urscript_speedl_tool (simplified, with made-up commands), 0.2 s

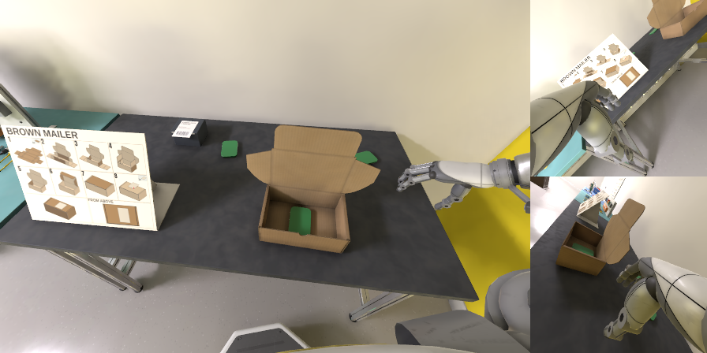R 424 460 341, -15 98 10, -81 -19 55, 87, tips 10 0 134, 25 103 135, 6 103 135, -11 104 131. L -644 451 58, 7 98 16, -37 18 -91, 87, tips 10 0 134, 25 -103 135, 6 -103 136, -11 -104 132. Base. Camera 1454, 0 74 67, 100 0 0

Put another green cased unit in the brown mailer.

right: speedl(in_tool([-0.205, 0.152, 0.085, -0.05, -0.08, 0.51]), a=5)
right: rq_move(42)
right: set_thumb([0.000, 0.000, 0.000])
right: set_index([0.000, 0.000, 0.000])
right: set_middle([0.000, 0.000, 0.000])
right: set_ring([0.000, 0.000, 0.000])
left: speedl(in_tool([0.000, 0.000, 0.000, 0.00, 0.00, 0.00]), a=5)
left: rq_move(41)
left: set_thumb([0.000, 0.000, 0.000])
left: set_index([0.000, 0.000, 0.000])
left: set_middle([0.000, 0.000, 0.000])
left: set_ring([0.000, 0.000, 0.000])
set_base([0.000, 0.000, 0.00])
